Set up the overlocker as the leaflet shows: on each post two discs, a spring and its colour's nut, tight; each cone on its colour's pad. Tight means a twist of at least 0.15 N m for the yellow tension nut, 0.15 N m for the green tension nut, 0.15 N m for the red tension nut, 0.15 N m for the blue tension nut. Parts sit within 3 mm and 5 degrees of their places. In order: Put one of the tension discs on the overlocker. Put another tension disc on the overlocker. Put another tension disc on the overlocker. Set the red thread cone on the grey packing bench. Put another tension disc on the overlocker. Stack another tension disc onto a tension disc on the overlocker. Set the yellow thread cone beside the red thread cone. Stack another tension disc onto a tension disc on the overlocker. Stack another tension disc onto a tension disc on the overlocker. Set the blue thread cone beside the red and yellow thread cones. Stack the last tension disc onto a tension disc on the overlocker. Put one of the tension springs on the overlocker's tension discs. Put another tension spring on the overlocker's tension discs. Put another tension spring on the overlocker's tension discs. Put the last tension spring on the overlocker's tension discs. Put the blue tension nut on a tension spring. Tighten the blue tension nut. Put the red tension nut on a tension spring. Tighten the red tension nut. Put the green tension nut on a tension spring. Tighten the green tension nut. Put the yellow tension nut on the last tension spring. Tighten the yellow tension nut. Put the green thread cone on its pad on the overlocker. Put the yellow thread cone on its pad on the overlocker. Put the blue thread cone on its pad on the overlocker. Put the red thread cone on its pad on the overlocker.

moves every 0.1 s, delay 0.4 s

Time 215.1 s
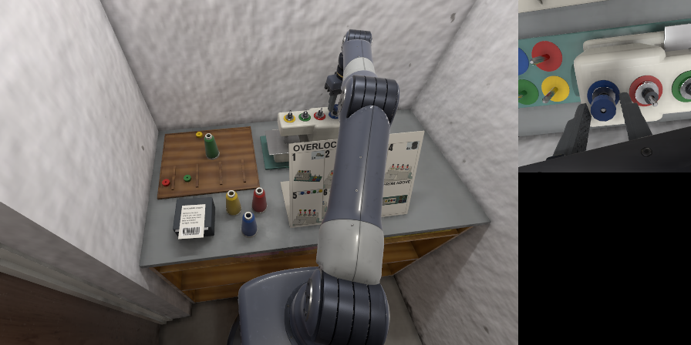C554 R567652429500600500408500461037e550580347 E493554

R500499499500449500500
R500499499500449500500
R500499499501449500500
R500499499501449500500
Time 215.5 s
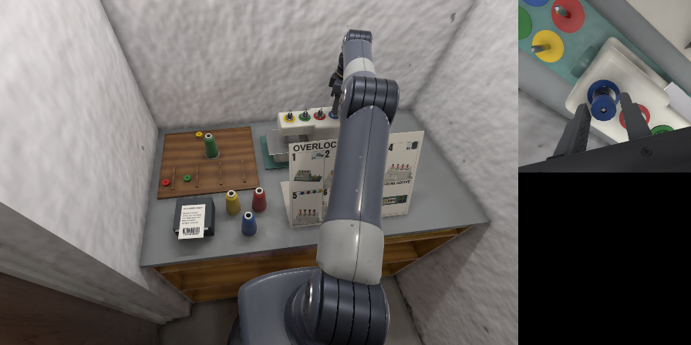C554 R567652429499600500463500407037e550580347 E493554

R500499499500449500500
R500499499500453500477
R500499499500472500500
R500499499500497500500
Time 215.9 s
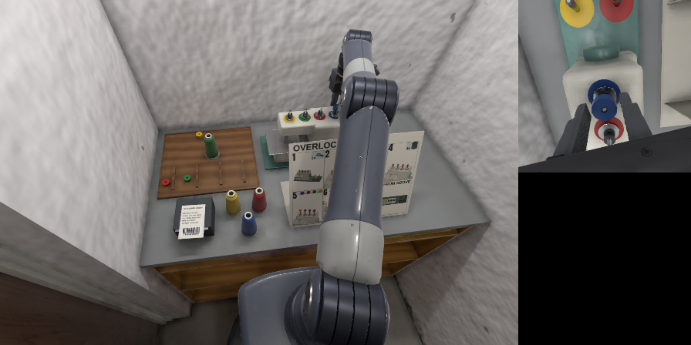C554 R567652429499600500539500408037e550581347 E493554

R499499499501523500500
R499499499501542500500
R500499499500550500500
R500499499500552500500
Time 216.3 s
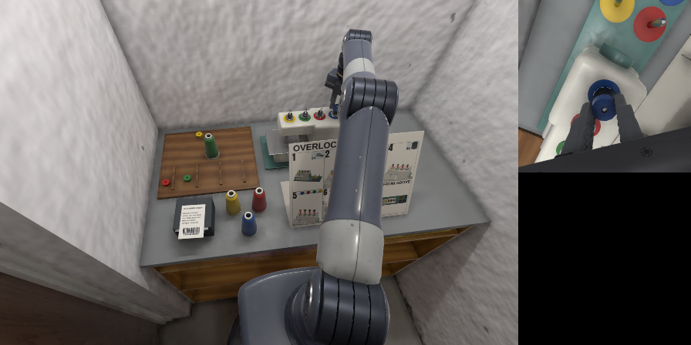C554 R567652429500600499578500438025e550581347 E493554

R500499499500552500500
R500499499500552500500
R500499499500552500500
R500499498500552500500
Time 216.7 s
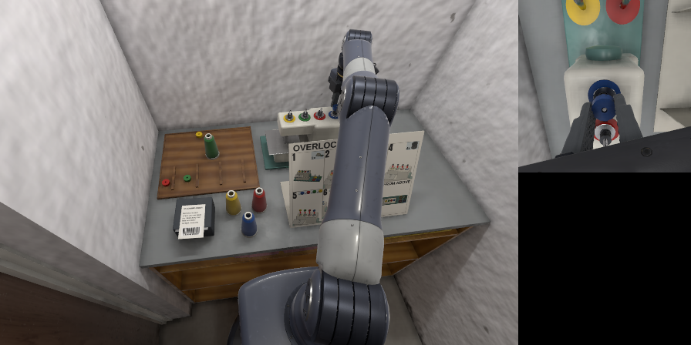C554 R567652429500600500529500404025e550580347 E493554

R500499498500551500500
R500499498500551500500
R500499498500551500500
R499499498500552500500
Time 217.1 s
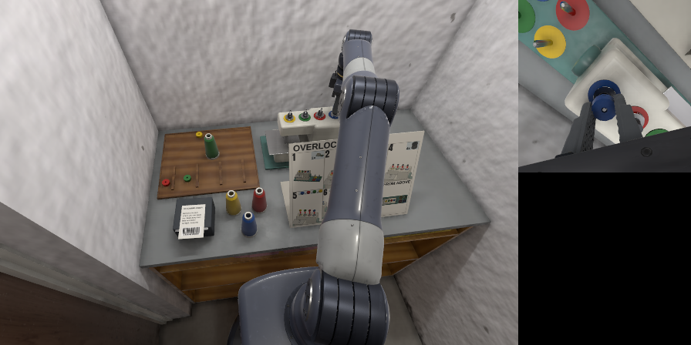C554 R567652429500600500452500412025e550580347 E493554

R499499498500552500500
R499499498500551500500
R499499498500551500500
R499500498500552500500
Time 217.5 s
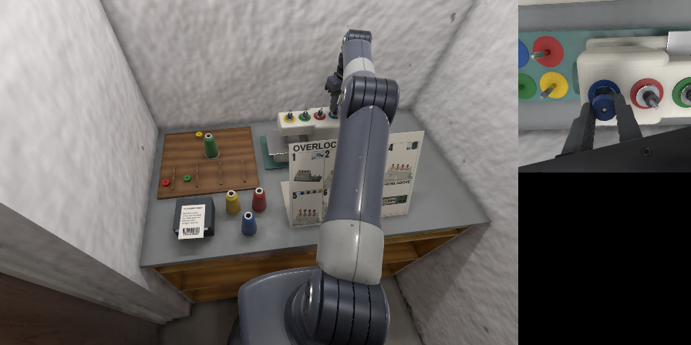C554 R567652429500600500404500472025e550580347 E493554

R499500498500552500500
R499500498500551500500
R499500498500551500500
R499500498500551500500
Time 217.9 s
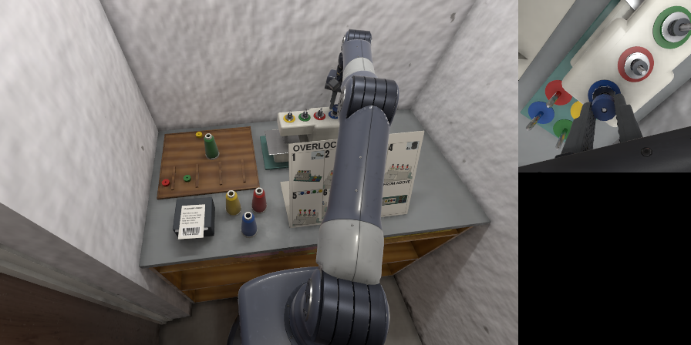C554 R567652429500600500413500549025e550580347 E493554

R498500498500552500500
R498500498500552500500
R498500499500552500500
R498500499500551500500
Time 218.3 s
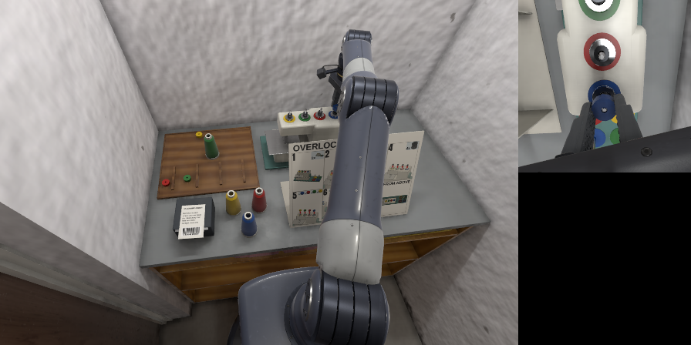C554 R567652429500600500472500596025e550581347 E493554

R498500499500551500500
R498500499500552500500
R499501499500552500500
R499501499500548500500
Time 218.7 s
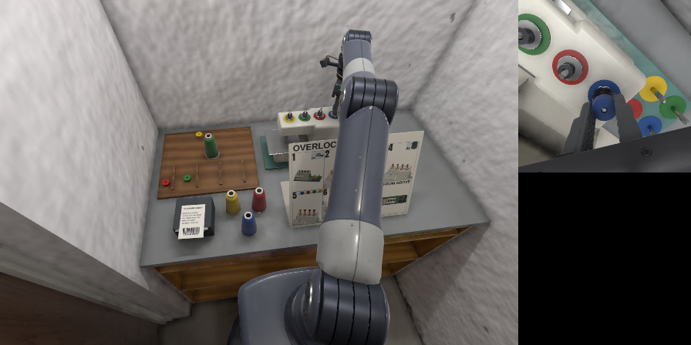C554 R567652429501600500549500587025e550581347 E493554

R499501500500530500500
R499501500500511500500
hold
hold
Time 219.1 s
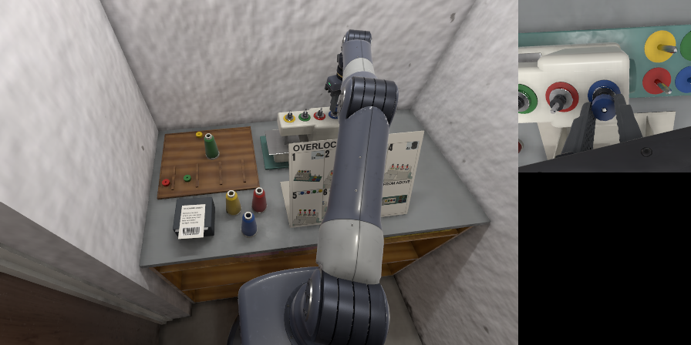C554 R567652429500600499596500527025e550581347 E493554

R500499499500500500500
hold
hold
hold
R499500500500492500514
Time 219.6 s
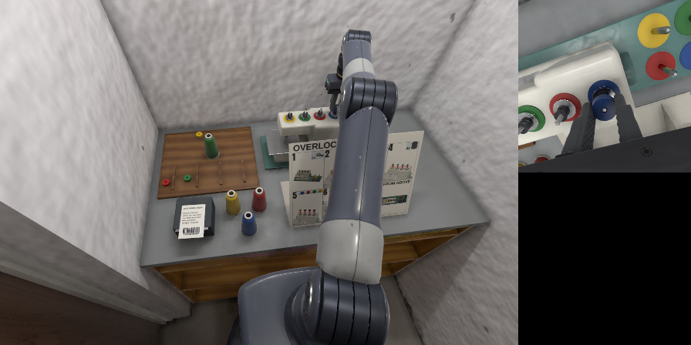C554 R567652429501600499600500509025e550581348 E493554

R499500500500483501512
R500500499500469501500
R501499498500456500500
R500499498501450500500
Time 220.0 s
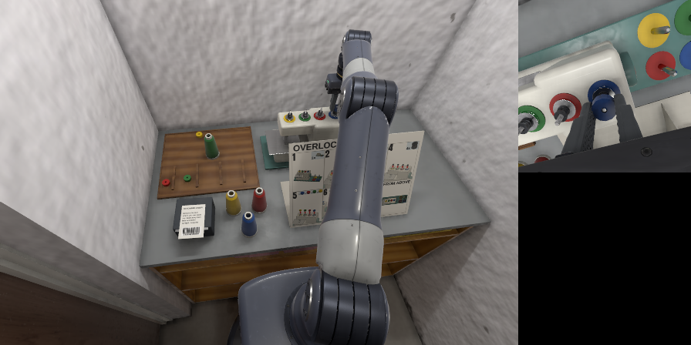C554 R567652429501600499599500510025e550581347 E493554

R499499499501449500500
R500498499500450500500
R500499499500449500500
R500500499500449500500
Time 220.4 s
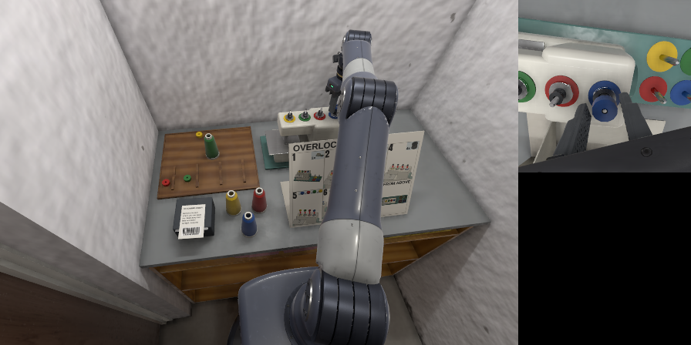C554 R567653429500600500580500560037e550581347 E493554

R500499499500448500500
R500499499500449500500
R500499499500449500500
R500499499500449500500
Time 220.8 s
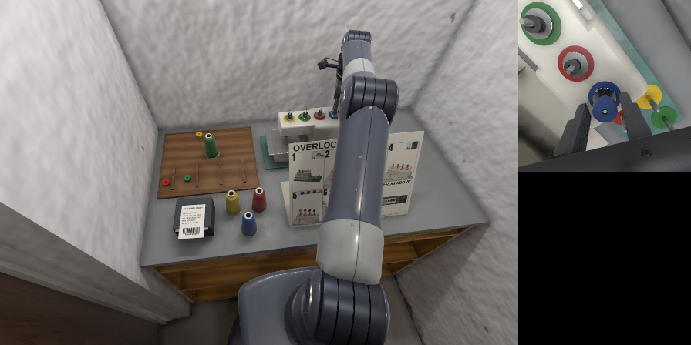C554 R567653429500600500515500599037e550580347 E493554

R500499499500449500500
R500499499500449500500
R500499499500450500500
R500500498500450500500
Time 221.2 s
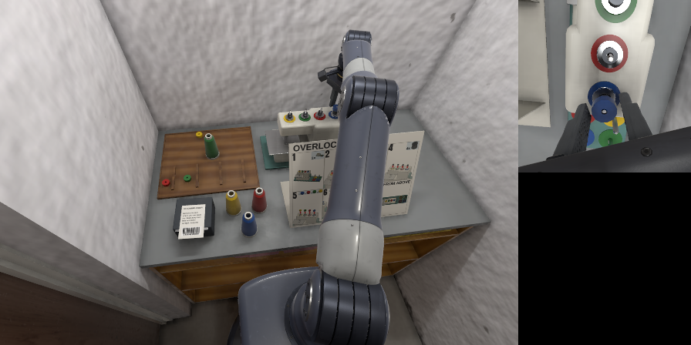C554 R567652429500600500441500581037e550580347 E493554

R500500498500449500500
R500499499500449500500
R500498499500450500500
R499499499500449500500
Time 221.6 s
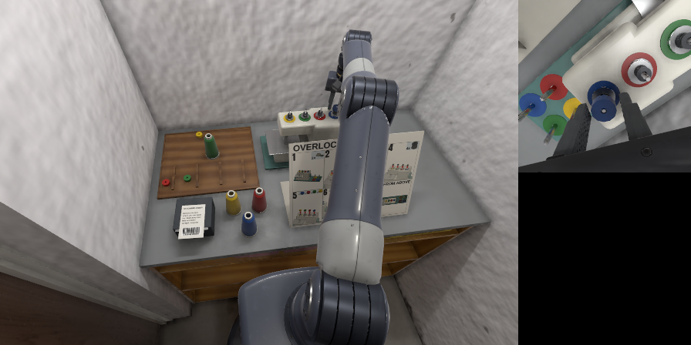C554 R567652429500600500401500517037e550580347 E493554

R500499499500449500500
R500499499500450500500
R500499499501450500500
R500499499501449500500
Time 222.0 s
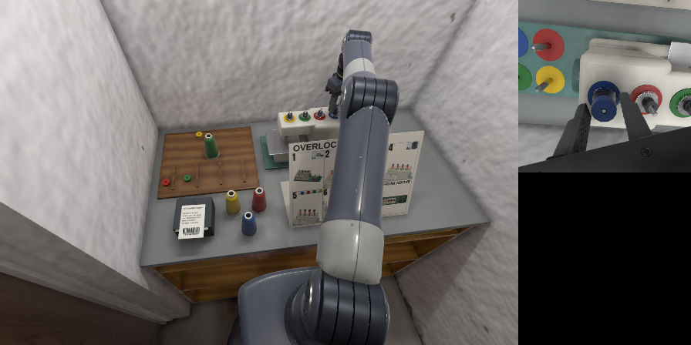C554 R567652429500600500424500435037e550581347 E493554

R500499499500449500500
R500500499500449500500
R500500499500449500500
R500499499500450500500
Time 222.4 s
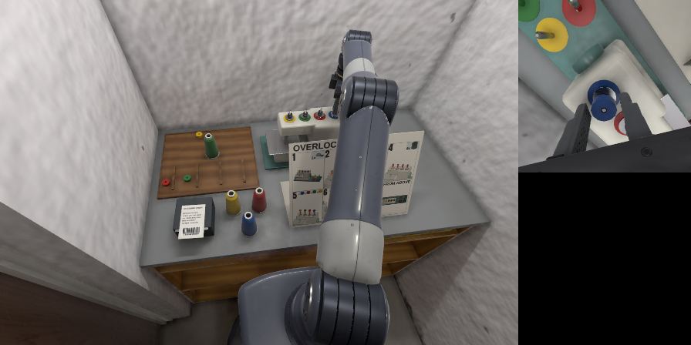C554 R567652429500600500482500402037e550581347 E493554

R500499499501453500477
R500499499501473500500
R500498498500497500500
R499499499500523500500
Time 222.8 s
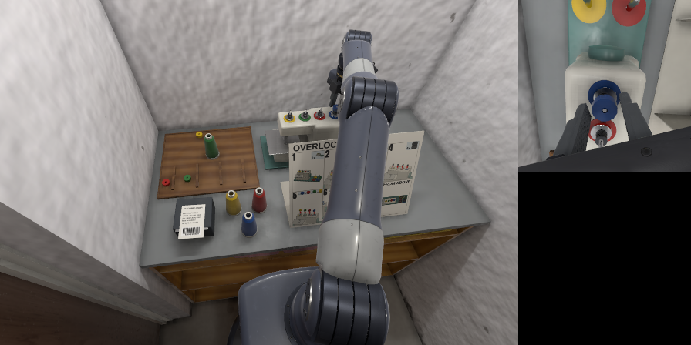C554 R567653429500600499556500417037e550581347 E493554

R499499499500542500500
R499499499500550500500
R499499499500552500500
R500499499500552500500
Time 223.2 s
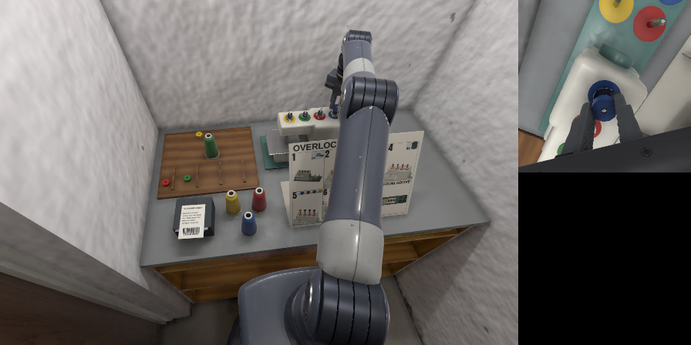C554 R567652429500600500575500434025e550581347 E493554

R500499499500552500500
R500499498500552500500
R500499498500551500500
R500499498500551500500
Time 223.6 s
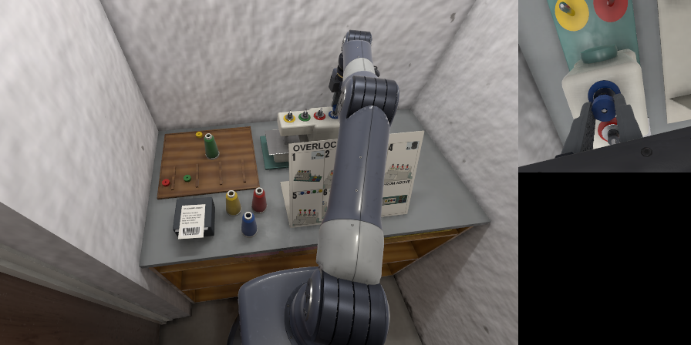C554 R567653429500600500510500400025e550580347 E493554

R500499498500551500500
R500499498500552500500
R500499498500552500500
R500499498500553500500
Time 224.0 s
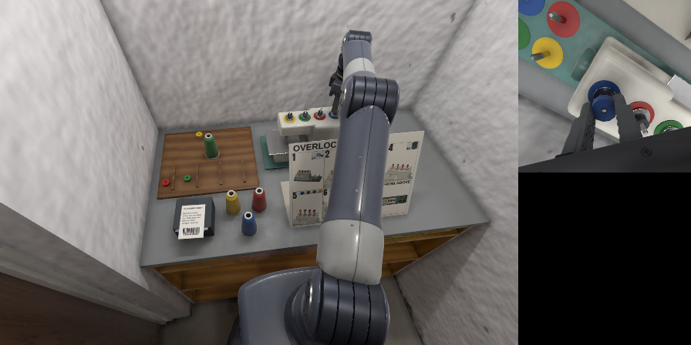C554 R567653429500600500437500422025e550580347 E493554

R499499498500552500500
R499499498500551500500
R499499498500551500500
R499499498500552500500
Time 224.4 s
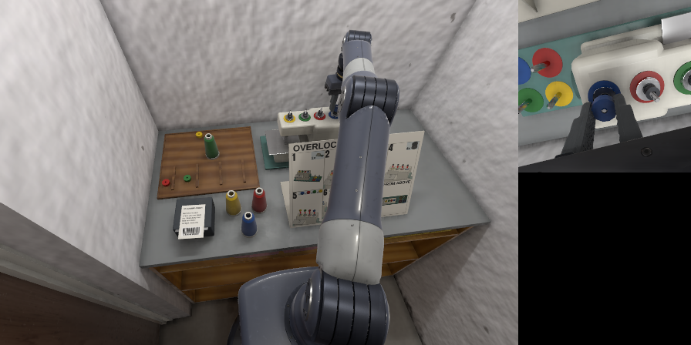C554 R567653429500600500400500491025e550580347 E493554

R499499498500552500500
R499499498500551500500
R499499498500552500500
R499499498500552500500
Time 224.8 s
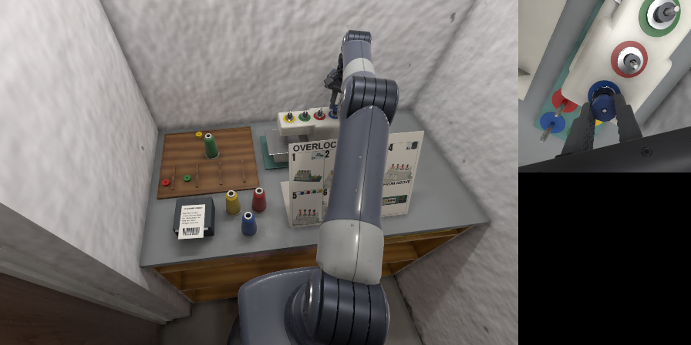C554 R567653429500600500423500564025e550580347 E493554

R498499498500552500500
R498500499500552500500
R499500499500551500500
R499500499500551500500
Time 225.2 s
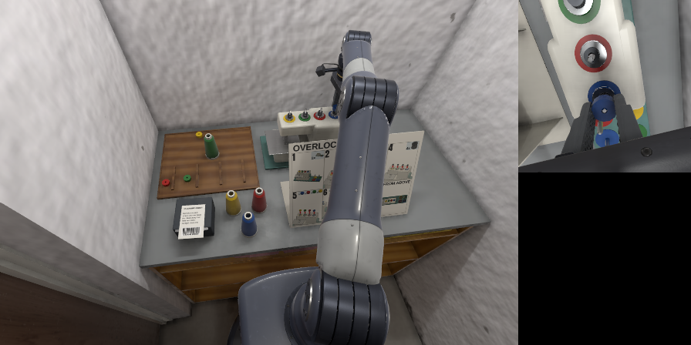C554 R567653429500600500492500600025e550580347 E493554

R499500499500552500500
R499499499500552500500
R499499499500548500500
R499499499500530500500
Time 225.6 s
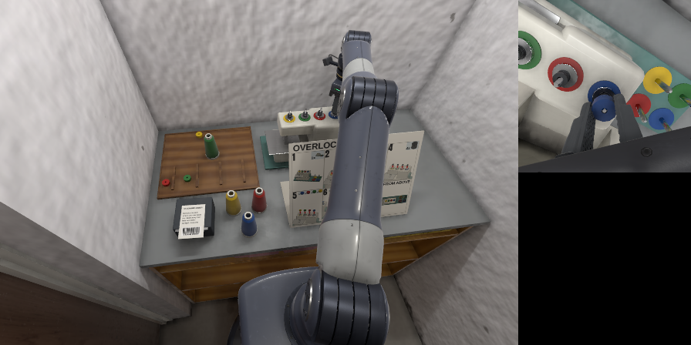C554 R567653429501600500565500576025e550581347 E493554

R499499499500510500500
R499499499500502501500
hold
hold
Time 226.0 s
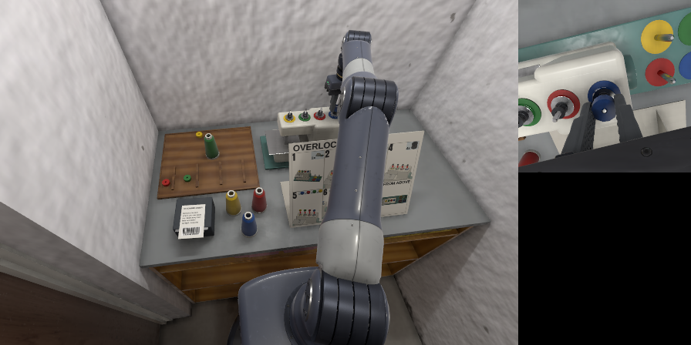C554 R567653429500600499599500514025e550581347 E493554

R499499499500493501514
R499499499500484501512
R500499499500469501500
R500500499500455500500
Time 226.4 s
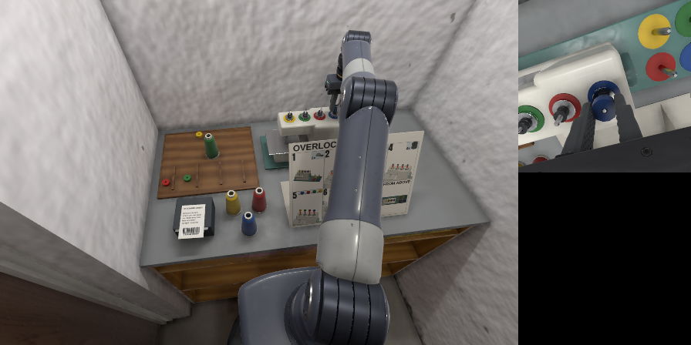C554 R567653429501600500599499510025e550581347 E493554

R500500499500450500500
R500499499500449500500
R501499499500449501500
R500499499500449501500
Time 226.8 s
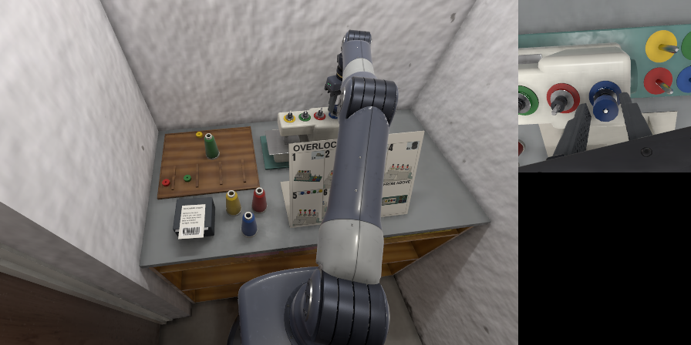C554 R567653429500600499590500544037e550581347 E493554

R500499499500449500500
R499499499500450500500
R500499499500449500500
R500499499500449500500
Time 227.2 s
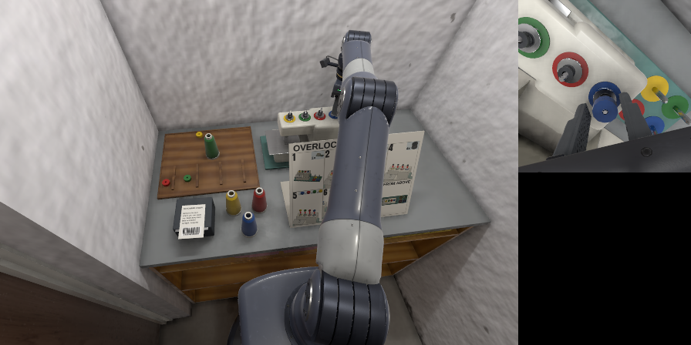C554 R567653429500600500533500594037e550581347 E493554

R500498499500449500500
R499499499500449500500
R500499499500450500500
R500499499500449500500
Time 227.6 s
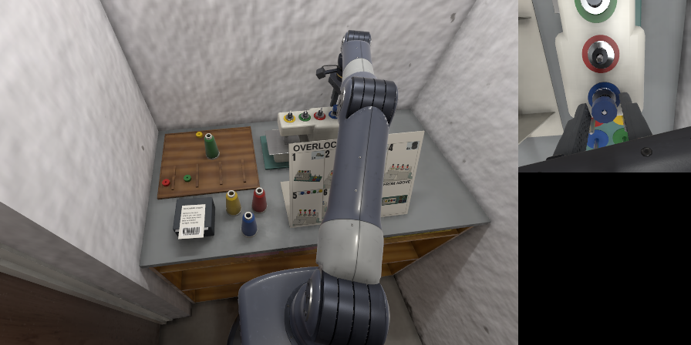C554 R567653429500600500458500591037e550581347 E493554

R500499499500449500500
R500499499500449500500
R500499499500448500500
R500499499500450500500
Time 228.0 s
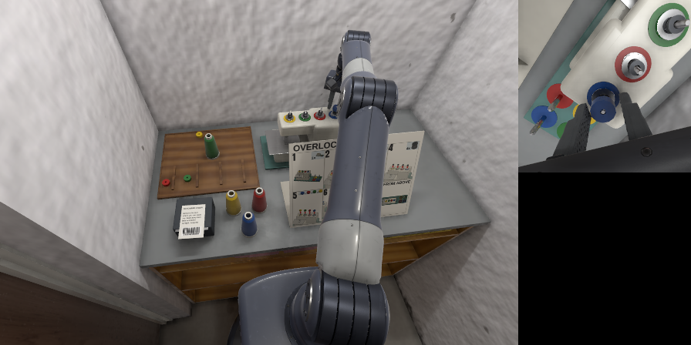C554 R567653429500600500406500535037e550581347 E493554

R500499499500450500500
R500499499500449500500
R500499499500449500500
R500499499500449500500
